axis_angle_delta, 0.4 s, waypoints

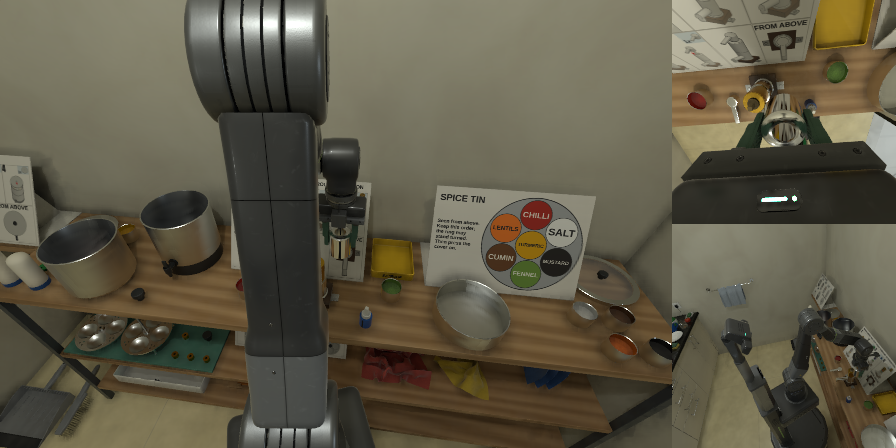R 448 -165 1010, 0 1 -100, -37 -93 -1, 54. Base. Camera -87 -21 1531, 74 -18 -65, -24 -97 0

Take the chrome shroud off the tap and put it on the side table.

position: -1.2 -3.8 -8.1; rotation: -0.96 0.23 -0.18 0.4; gripper: 4.4
base: 0.0 0.0 0.0
